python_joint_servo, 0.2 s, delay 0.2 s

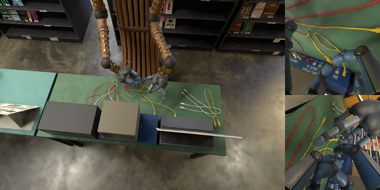R joints -22 -14 7 97 69 -56 -25, 495 70 914, 31 86 -40, 87 -9 48, 0, tips 0 17 153, 17 0 179, 0 -24 111, -18 0 179. L joints 57 -18 -38 109 18 -81 -67, 543 174 881, 38 -37 -85, -60 59 -53, 5, tips 0 13 161, 116 0 177, -1 -11 162, -116 0 177. Torso joints 588. Base. Camera 1105 189 2061, -41 -7 -91, -10 99 -3
right.servo_j([-0.380, -0.253, 0.130, 1.691, 1.197, -0.978, -0.437])
right.gripper.move(0.000)
right.move_thumb(0.000, 0.017, 0.153)
right.move_index(0.017, 0.000, 0.179)
right.move_middle(0.000, -0.024, 0.111)
right.move_ring(-0.018, 0.000, 0.179)
left.servo_j([1.002, -0.317, -0.672, 1.901, 0.315, -1.410, -1.166])
left.gripper.move(0.005)
left.move_thumb(0.000, 0.013, 0.161)
left.move_index(0.116, 0.000, 0.177)
left.move_middle(-0.001, -0.011, 0.162)
left.move_ring(-0.116, 0.000, 0.177)
torso.move(0.588)
base.move(0.000, 0.000, 0.000)

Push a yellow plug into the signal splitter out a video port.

right.servo_j([-0.389, -0.228, 0.103, 1.648, 1.193, -0.935, -0.439])
right.move_thumb(0.000, 0.019, 0.153)
right.move_index(0.017, 0.001, 0.179)
right.move_middle(0.000, -0.026, 0.113)
right.move_ring(-0.018, 0.001, 0.179)
left.servo_j([0.988, -0.306, -0.606, 1.853, 0.513, -1.413, -1.446])
left.gripper.move(0.000)
left.move_thumb(0.000, 0.007, 0.157)
left.move_index(0.117, 0.000, 0.176)
left.move_middle(0.000, -0.002, 0.155)
